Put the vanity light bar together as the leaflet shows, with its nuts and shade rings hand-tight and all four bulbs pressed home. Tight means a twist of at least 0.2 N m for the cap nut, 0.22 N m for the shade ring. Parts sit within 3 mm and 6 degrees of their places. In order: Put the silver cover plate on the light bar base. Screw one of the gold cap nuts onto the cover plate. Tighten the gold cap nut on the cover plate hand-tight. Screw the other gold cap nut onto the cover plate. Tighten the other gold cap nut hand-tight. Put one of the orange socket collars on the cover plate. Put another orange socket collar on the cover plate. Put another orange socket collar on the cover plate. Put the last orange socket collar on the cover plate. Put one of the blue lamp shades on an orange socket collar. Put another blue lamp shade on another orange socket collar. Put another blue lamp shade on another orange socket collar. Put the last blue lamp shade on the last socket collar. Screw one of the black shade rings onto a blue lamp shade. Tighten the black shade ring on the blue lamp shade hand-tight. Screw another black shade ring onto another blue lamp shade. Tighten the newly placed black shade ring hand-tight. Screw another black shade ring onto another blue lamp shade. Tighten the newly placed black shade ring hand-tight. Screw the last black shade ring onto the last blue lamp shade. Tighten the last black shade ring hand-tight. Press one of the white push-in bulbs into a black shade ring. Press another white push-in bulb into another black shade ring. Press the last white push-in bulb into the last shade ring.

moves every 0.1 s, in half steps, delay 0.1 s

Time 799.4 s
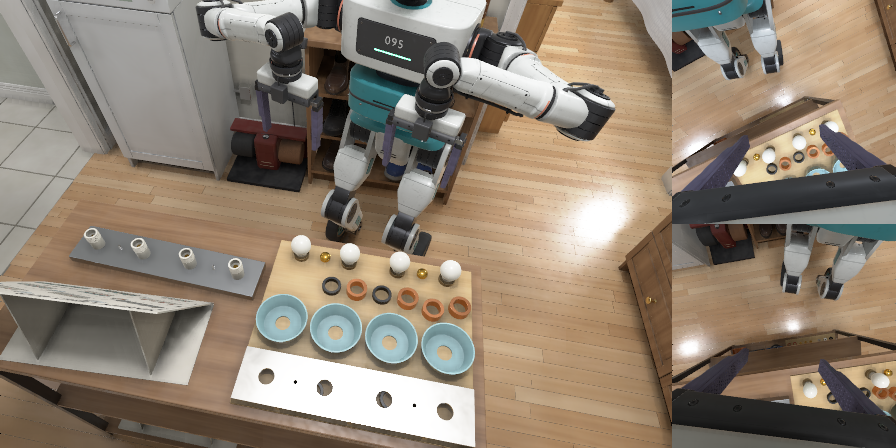C552 R478679454502600498589497454128e433631508 L550670423501600503591501459128e624624418

hold
B505500496
B516500485
B531499471
L495502497 B544498459
R496502499 B553498452
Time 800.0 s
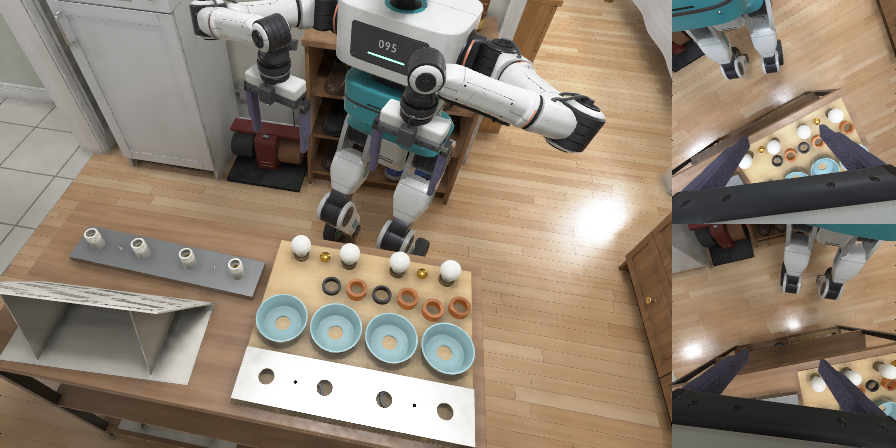C552 R469678452502600498586497448128e429631508 L539670415500600503588501453128e615624409

B555498449
B552498452
B544498459
B532499470
B517499484
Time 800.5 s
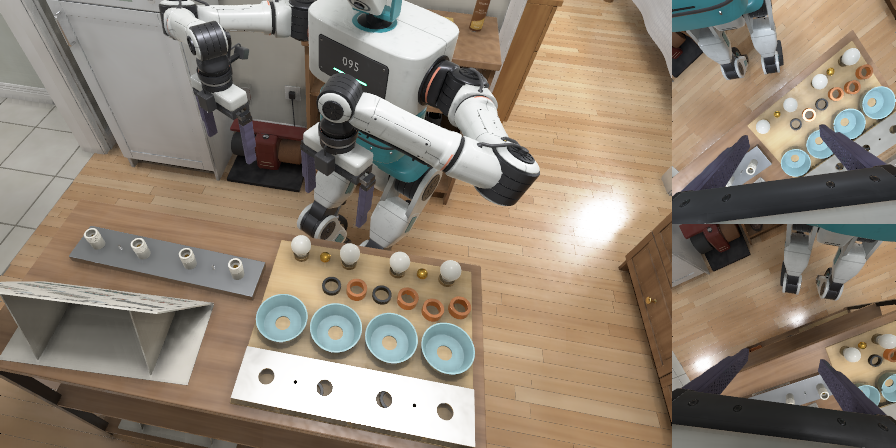C552 R439679445502600498575497433128e410631508 L501671396502600503578501438128e572624374

R504498501 L506498502 B504500497
B498500507
B498500515
B500500522
B501500529
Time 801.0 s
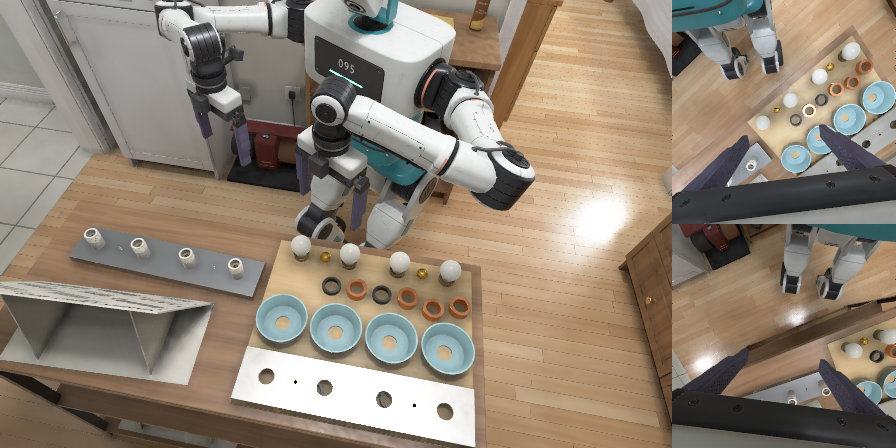C552 R441679441502600498577497436128e409631503 L504670395501600503580501440128e576624374

R501500498 B500500536
B500500543
L502500501 B500500549
B500500555
B500500560
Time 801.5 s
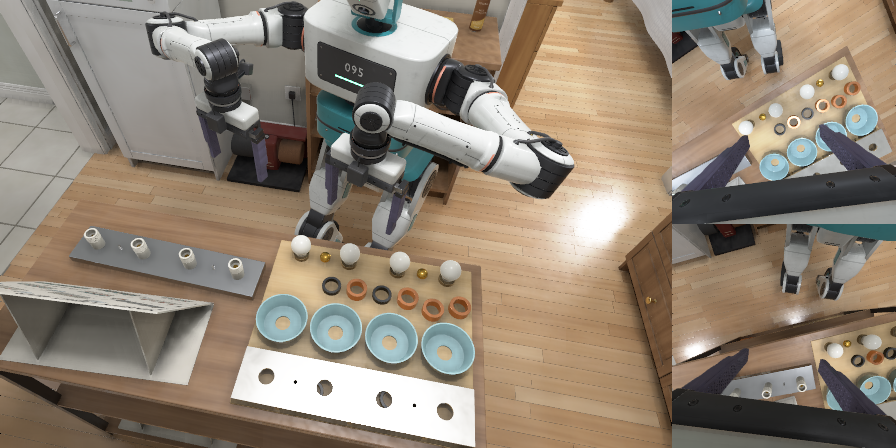C552 R453679425502600498587497450128e410631481 L523670391501600503589501455128e597624383

R502500499 B500500565
B500500569
B499500573
L502500501 B499500576
L502500501 B499500578
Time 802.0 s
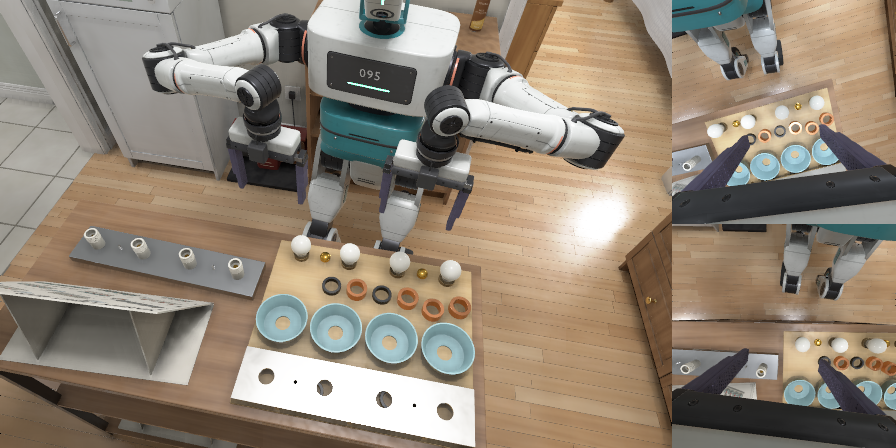C552 R476679406502600499597497476128e420631447 L553670392500600503598501481128e626624404

B500500579
B500500581
B500500582
B499500581
B499500580
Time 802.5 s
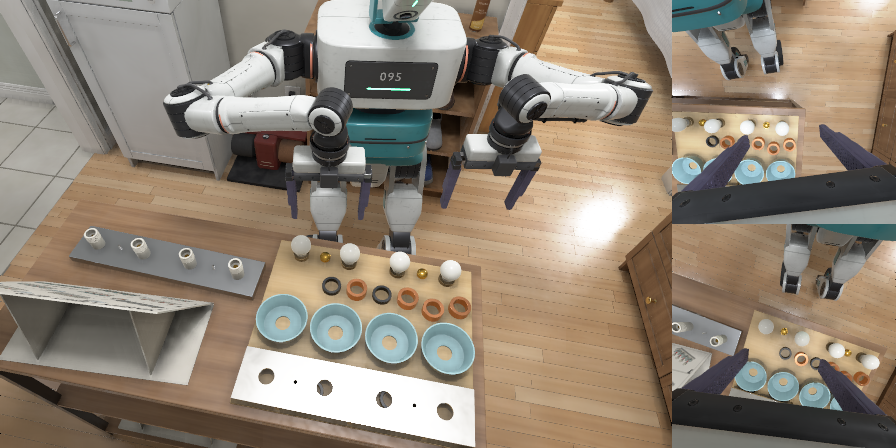C552 R508679392503600500600497507128e442631414 L586671402499600503599501512128e651624437

B499500578
B500500575
B500500572
B500500569
B499500565
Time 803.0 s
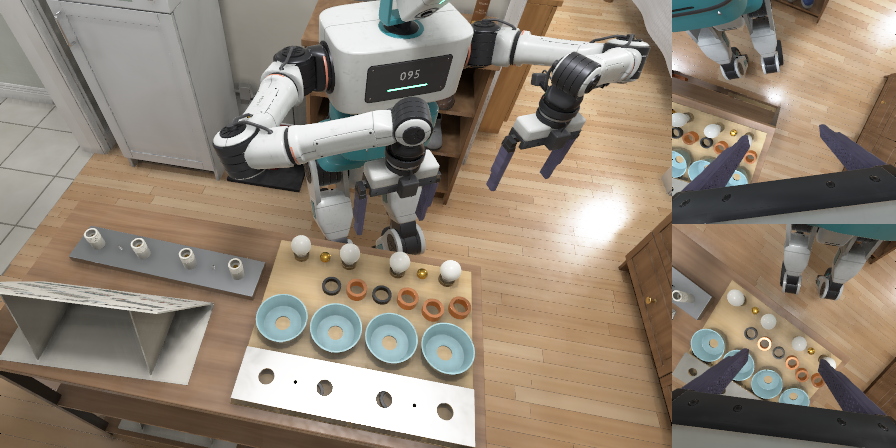C552 R540679388503600500594497535128e470631391 L611670420498600503592501540128e664624473

B499500560
B500500554
R498500499 B500500548
B500500542
L498500499 B500500536
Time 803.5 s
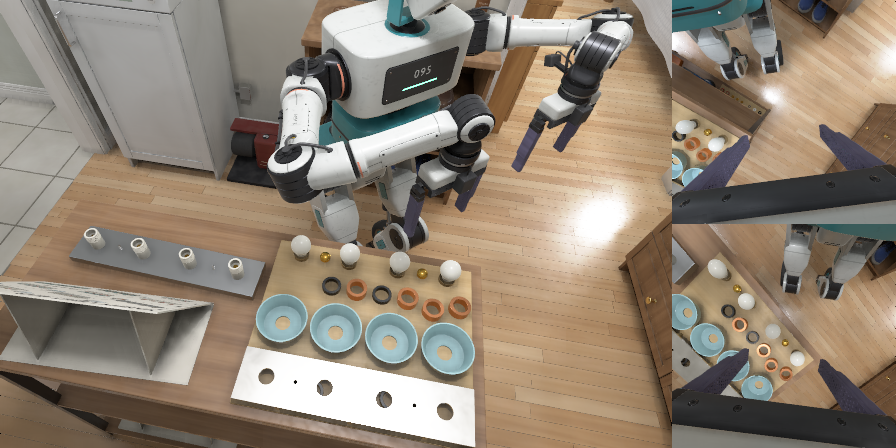C552 R562679391503600501585497553128e493631380 L626670437497600502582501558128e667624499

B500500529
B499500522
B499500514
R498498499 L499500498 B500500506
R498500499
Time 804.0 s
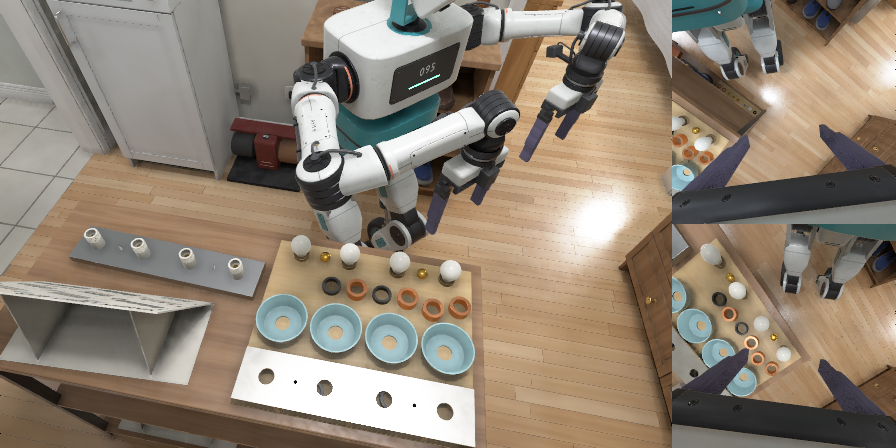C552 R570678394503600501580497559128e502631377 L630670444497600502577501564128e667624509

L501500498
hold
hold
hold
R494504490500508500500e487490501 L503514511e502496515
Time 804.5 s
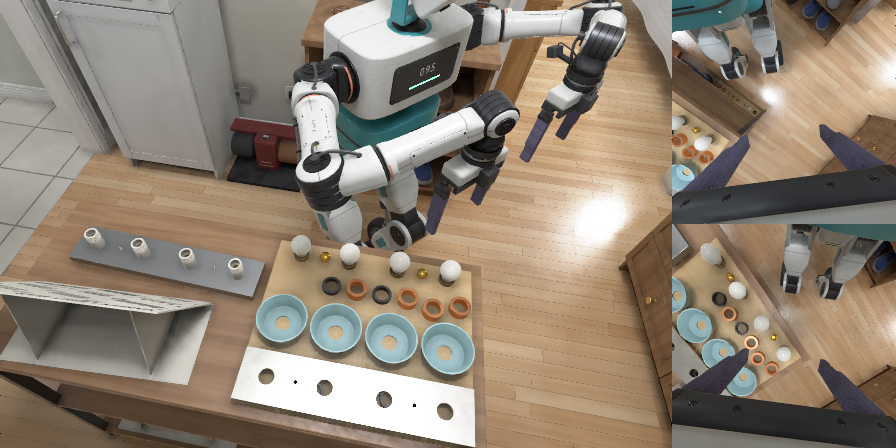C552 R570679393503600501580497559128e502631377 L630670444497600502577501564128e667624508

R487510480500518500500e473482501 L506528526e506494534
R477514469500528500500e460476502 L510544542e512514551
R471518461500534500500e456484503 L516556552e514528559
R469520459500536500500 L516562558e510534565
R469520459500538500500 L514562557e507532568
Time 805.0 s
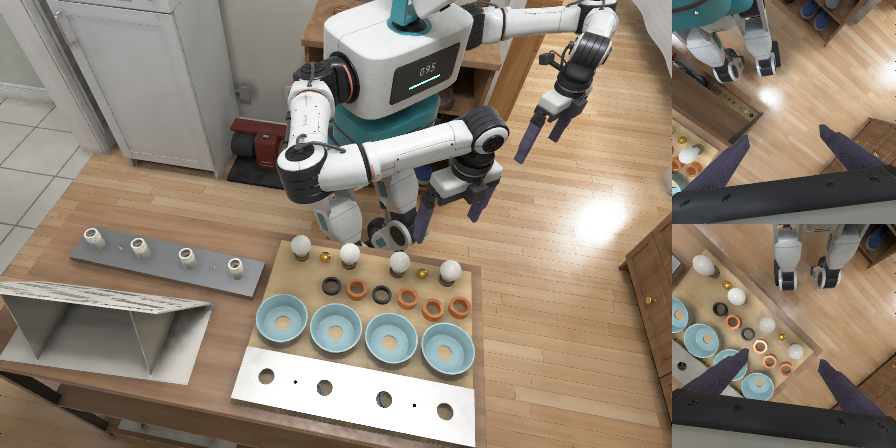C552 R563683385503600500593497536128e492627377 L633683455497600502577501564128e669629523

R472518458500538500500 L512554551
R474518456500536500500 L512544542
R472520458500536500500 L508532531
R467518458498536499500 L505520520
R465518458498536499500 L501508511
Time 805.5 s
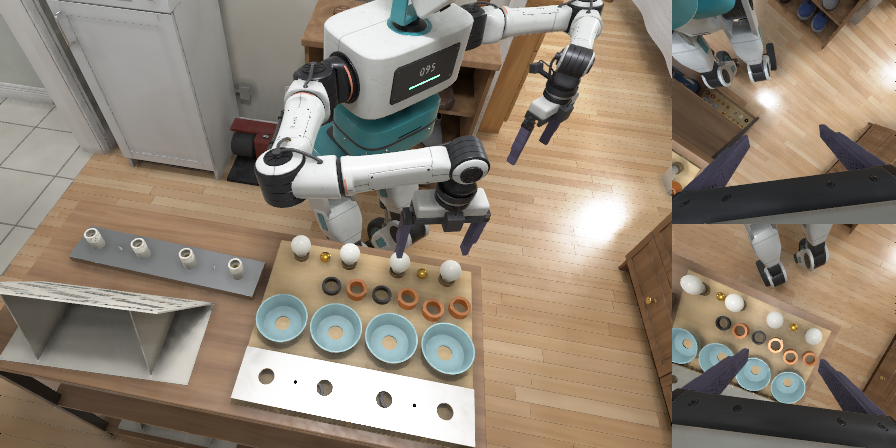C552 R554688374503600499600497501128e482631378 L636694466497600502577501564128e669634535

R467520458500536500500
R470520457499536502500
R470518457499538502497
R469518459500538500500
R469520459500536500496
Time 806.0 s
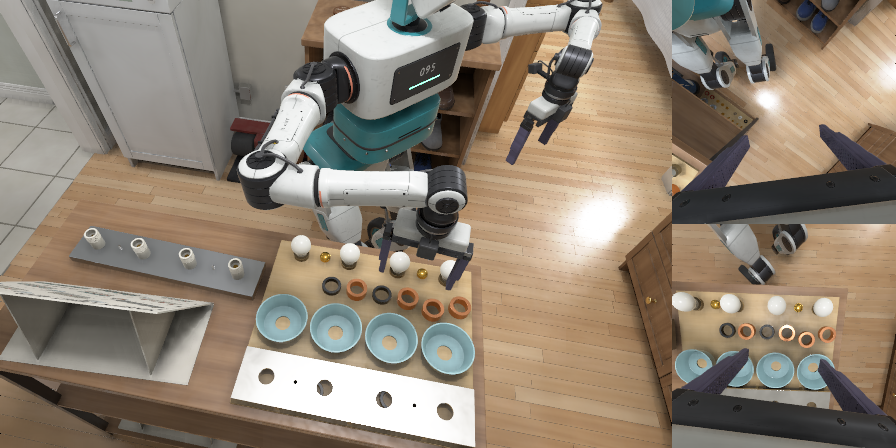C552 R546693364502600499595498468128e476633379 L636695466497600502577501564128e669634536

R469520459500536500507
R470518457498536499500
R468518457498536499500
R468518457500536500500
R470520455500536500500
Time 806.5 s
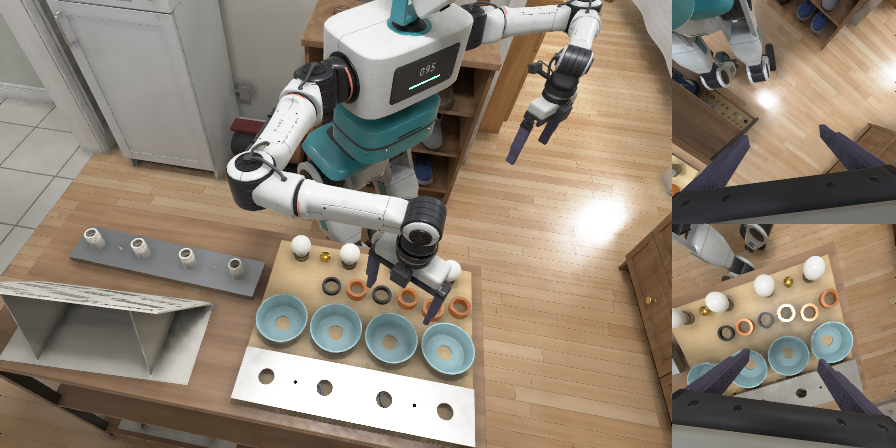C552 R537699352502600498576497435124e470636381 L636695466497600502577501564128e669634535

R472520456500536500503e491498504
R472520458499536502500
R472518458498536501495
R469520459498536499500
R469520459498538499500
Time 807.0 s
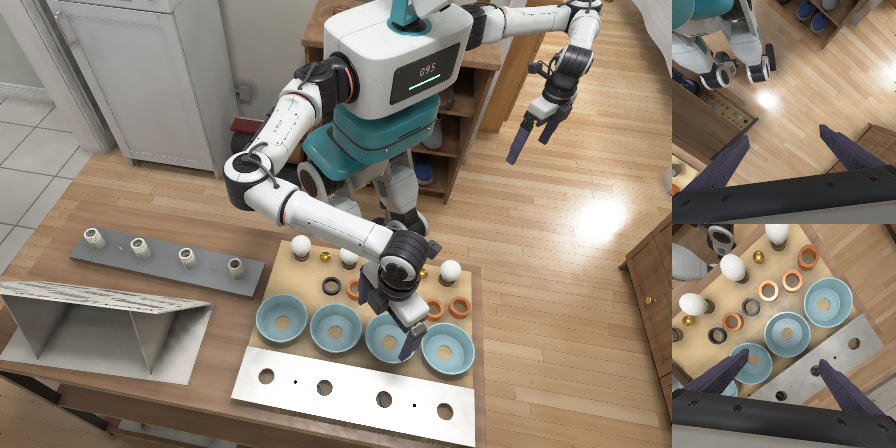C552 R529704341501600498548498413127e468637381 L636695466497600502577501564128e669634535

R469522459500538500505
R469524459500536500500
R469522459498536499500
R469520459498536501500
R470522457499536502500
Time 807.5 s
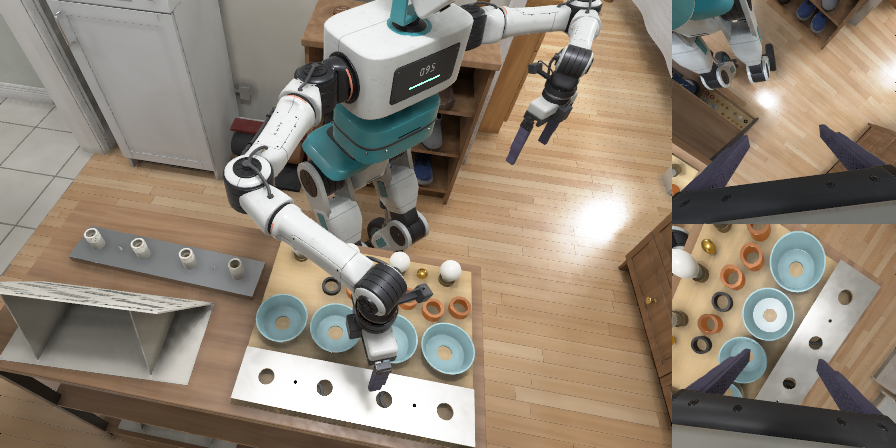C552 R522710331500600497518497402122e468639381 L636695466497600502577501564128e669634535

R472524458500536500500
R473526462498534499500
R474526466498528499500
R482524475498520499500
R493520486499512502500
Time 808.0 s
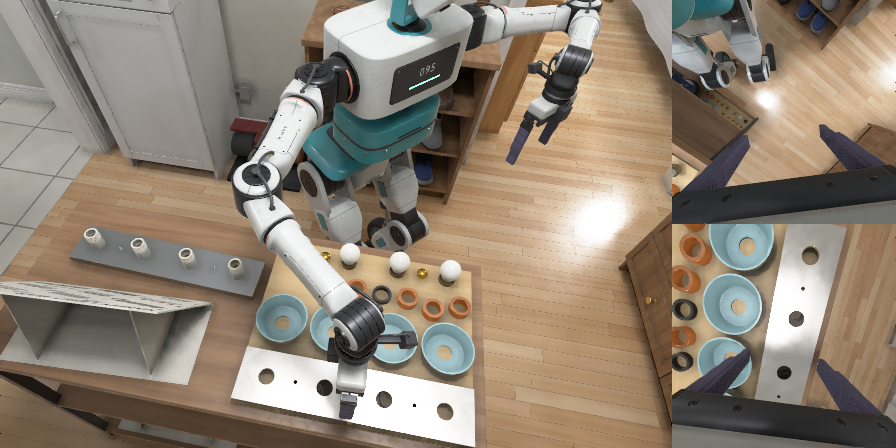C552 R515717320499600498485498401122e472642380 L636695466497600502577501564128e669634535

R497510495499504502500
hold
hold
hold
hold
R498512499500500500503
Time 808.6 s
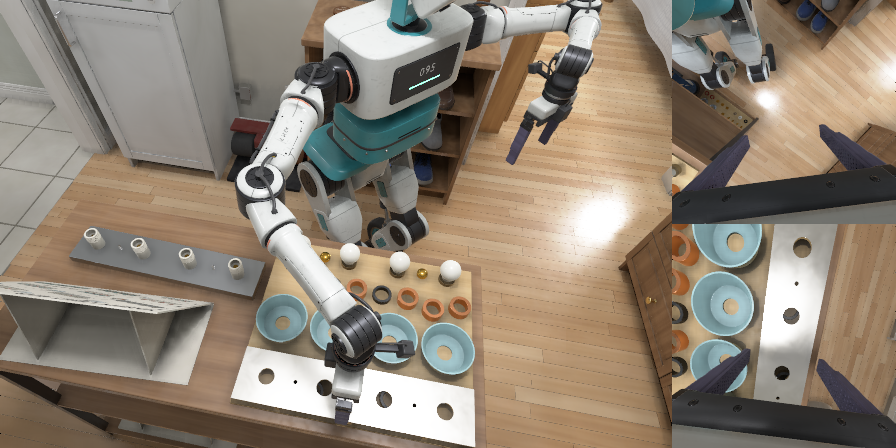C552 R514719319498600498483497401122e473642380 L636695466497600502577501564128e669634535

R497526497
R499534498
R500536500
R500534500
R500530500
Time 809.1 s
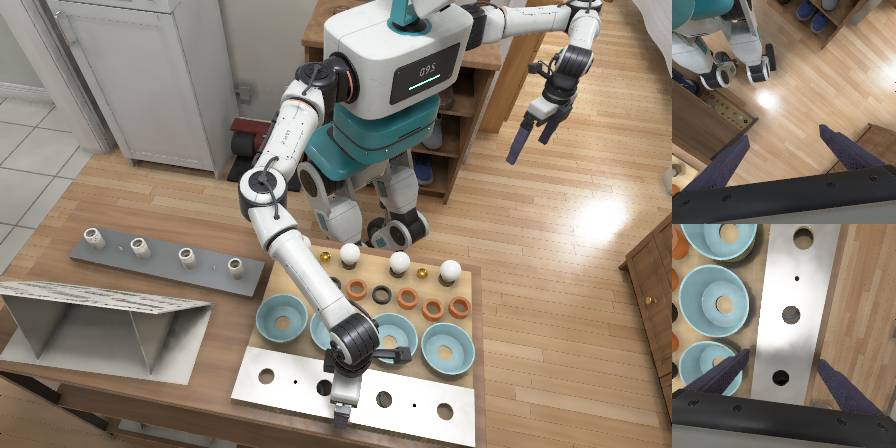C552 R514726319498600498483497401125e474645379 L636695466497600502577501564128e669634535

R502522501
R502512501498500499460
R501506498498500499460
R499504498500500500460
R500502500
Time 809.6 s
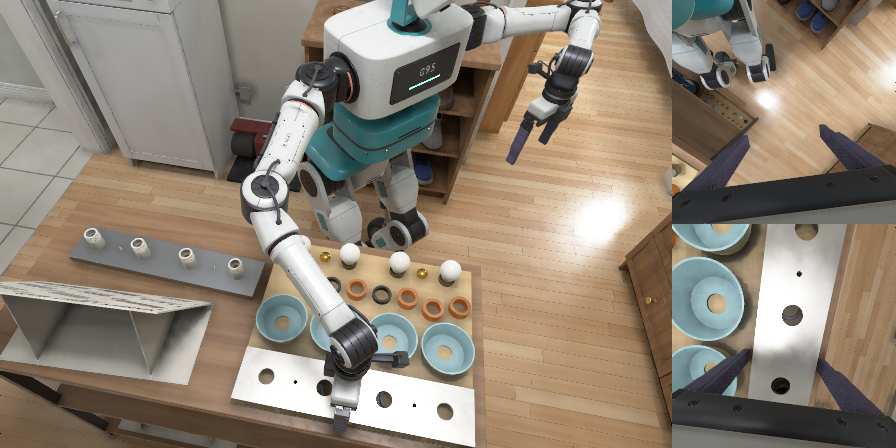C552 R514731319499600497483497401125e474647379 L636695466497600502577501564128e669634535

R500500500500500500460
R500500500500500500490
R500500500500500500490
R500500500500500500490
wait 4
R500490500
R502476501
R504458501
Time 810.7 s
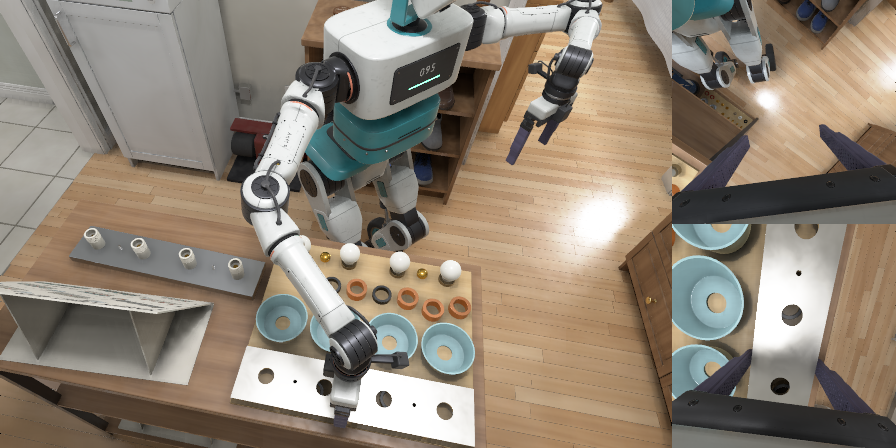C552 R514730319498600498483497401110e474646379 L635695466497600502577501564128e669634535

R505446503
R505434514
R505428528 L500500500
R510436550
R513450568
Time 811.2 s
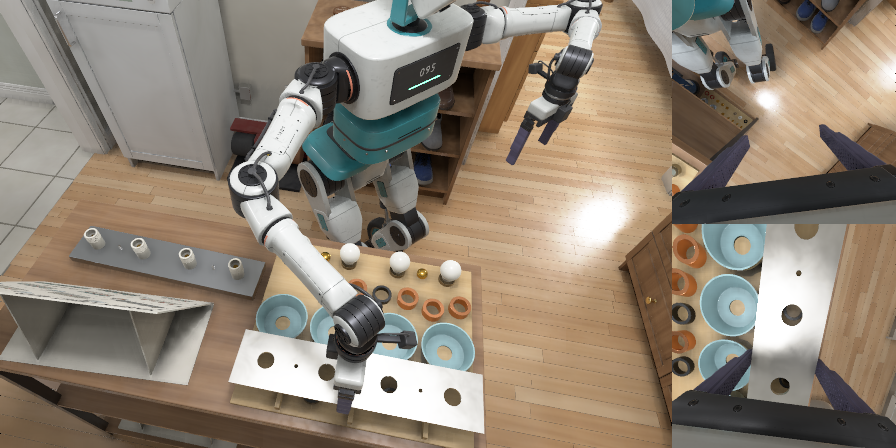C552 R515714325498600497483496402110e468641381 L636695466497600502577501564128e669634535

R517466579
R517478585e459488522
R517488593
R517494595
R498496595
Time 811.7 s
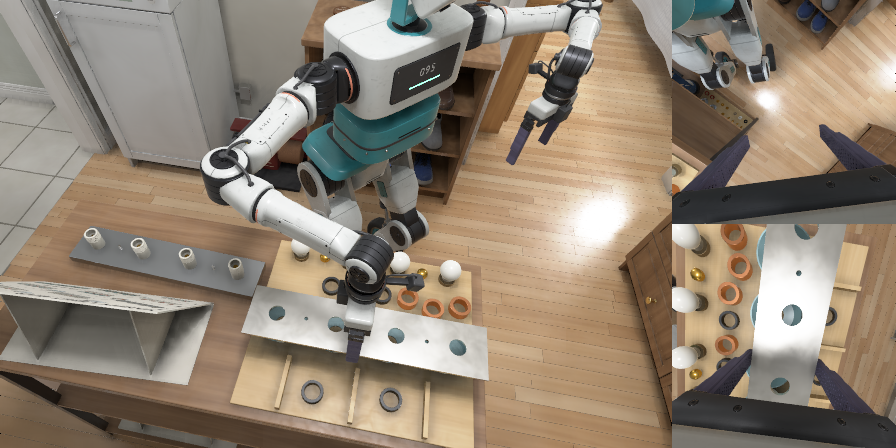C552 R520709349498600496483496402110e456639387 L636695466497600502577501564128e669634535

R477496589
R454496581
R440498571
R429500560502502499500
R421498548
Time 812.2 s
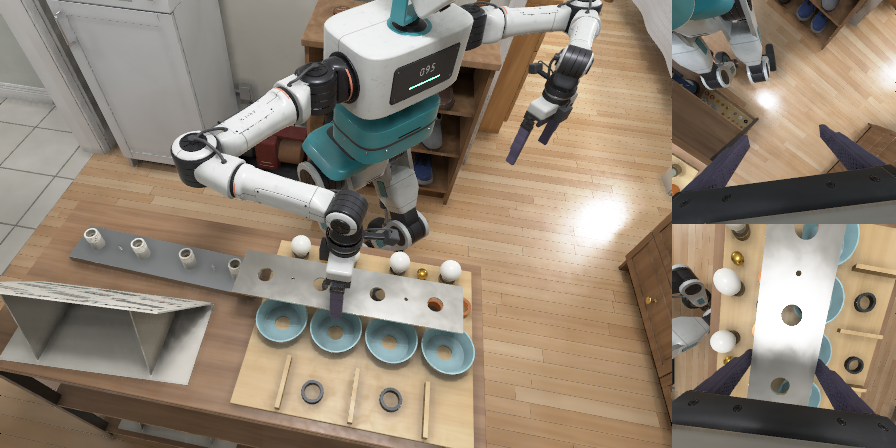C552 R507709370499600496483496402110e439639401 L636695466497600502577501564128e669634535

R415498540502502501500
R412498535
R412500529e451508584 Le500498500
R411500524e457510586
R410500522e465508586
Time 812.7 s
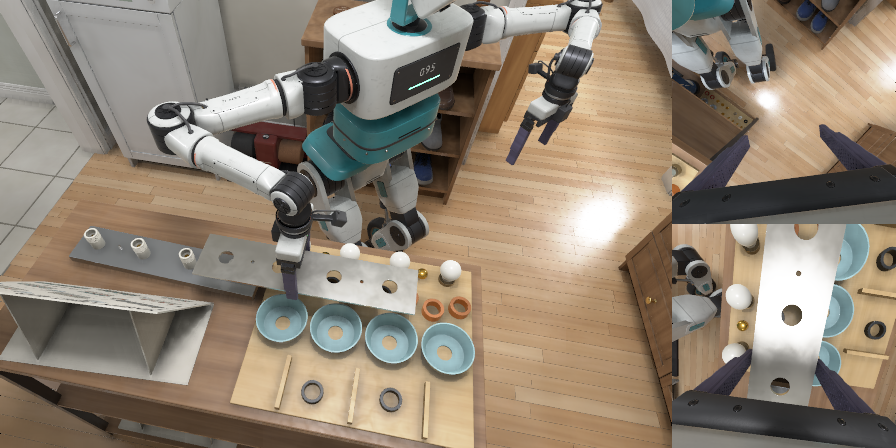C552 R485709378499600497483497402110e426640419 L636695466497600502577501564128e669634535

R409498524e472506586
R409494524500504500500e477506587
R408494521
R408494520
R408496521
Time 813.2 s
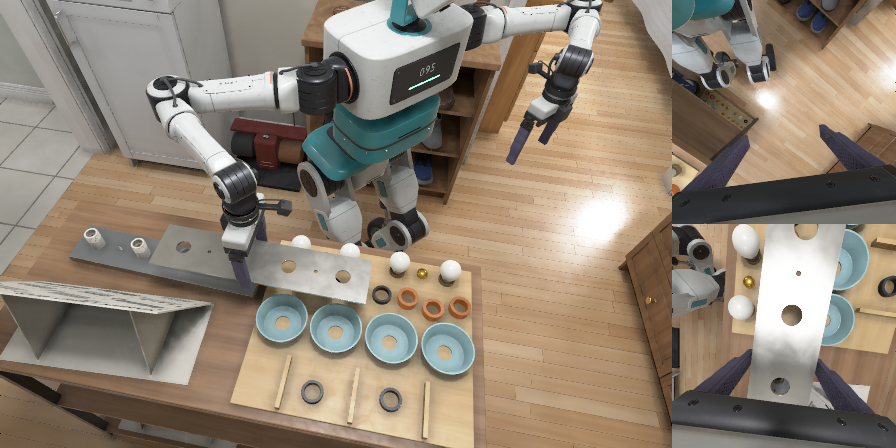C552 R460709385500600497482497402110e418642443 L635694466497600502577501564128e669634535

R412496522e498504564
R412496522e501506558
R410494520499504502500e502502548
R410496520e504498540
R410496520e504500532
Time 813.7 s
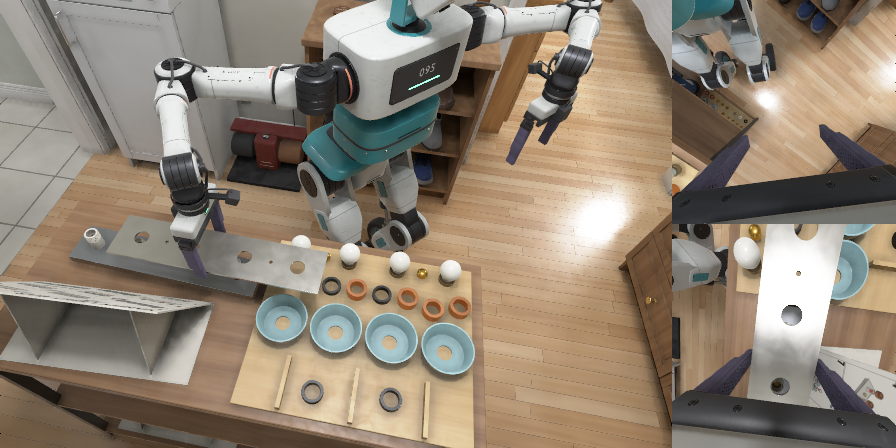C552 R432710391499600497481497402110e418643463 L635695466497600502577501564128e669635535

R411494518e505496530
R408498520e504500524
R410498520e503500513
R418504520
R431510517
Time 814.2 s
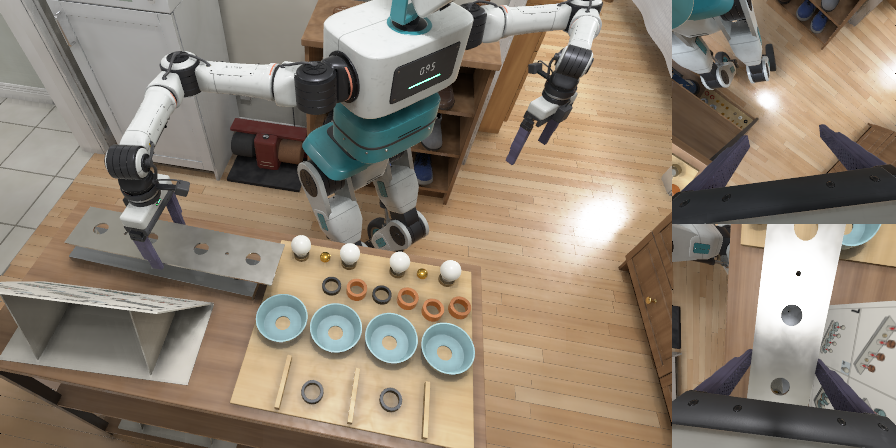C552 R407710397499600497481497402110e419643469 L635695466497600502577501564128e669634535

R451516514
R469520508
R487516503500502500500
R498510501
hold
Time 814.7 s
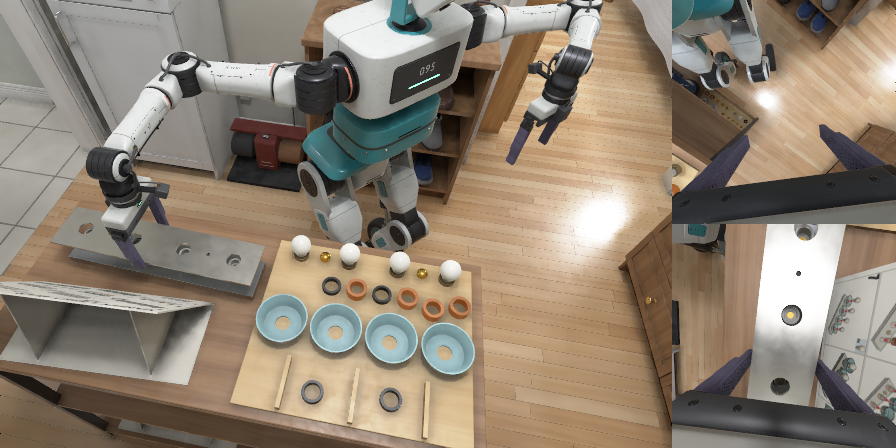C552 R399716399499600497480497402110e419643469 L635694466497600502577501564128e669634535

hold
hold
R502496501
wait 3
R502498501
R504500501
R503502503
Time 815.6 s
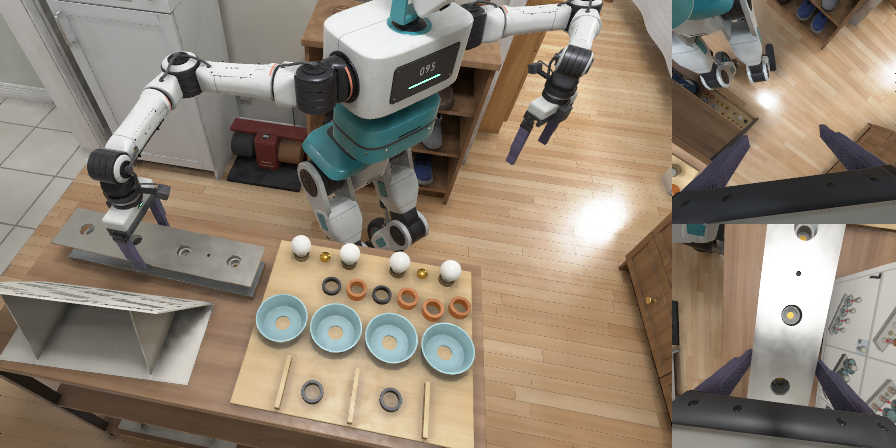C552 R399716399499600497480497402110e419644469 L635694466497600502577501564128e669634535

R501504502
R502508501
R501512498
R500512500e501514498
R500512500e501512502
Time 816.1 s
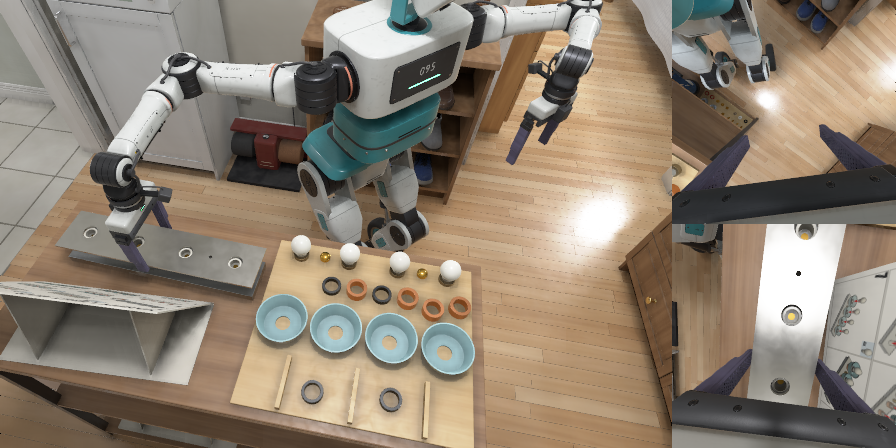C552 R400719399499600497480497402110e420645470 L636695466497600502577501564128e669634535

hold
hold
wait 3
R500502500
R500492500
R500490500
